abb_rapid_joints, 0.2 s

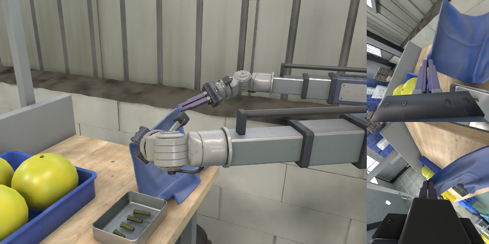R joints -7 61 79 63 -42 67, 744 62 1081, 66 68 -30, -67 35 -66, 3. L joints 33 99 121 71 -76 47, 739 354 1080, 70 -64 -31, -62 -34 -70, 3. Torso joints 665. Camera 349 963 1402, 37 -86 -35, -92 -40 1
T_ROB_R: MoveAbsJ [-7.2,61.5,78.8,63.0,-42.0,67.3], vmax, fine, tool0;
T_ROB_R: g_MoveTo 3.0;
T_ROB_L: MoveAbsJ [32.8,98.7,121.1,71.3,-75.8,46.9], vmax, fine, tool0;
T_ROB_L: g_MoveTo 3.4;
Set_torso [664.7];

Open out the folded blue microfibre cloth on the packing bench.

T_ROB_R: MoveAbsJ [-9.2,80.4,97.5,46.6,-39.4,76.3], vmax, fine, tool0;
T_ROB_R: g_MoveTo 0.0;
T_ROB_L: MoveAbsJ [28.4,100.5,122.7,60.2,-64.0,46.5], vmax, fine, tool0;
T_ROB_L: g_MoveTo 0.0;
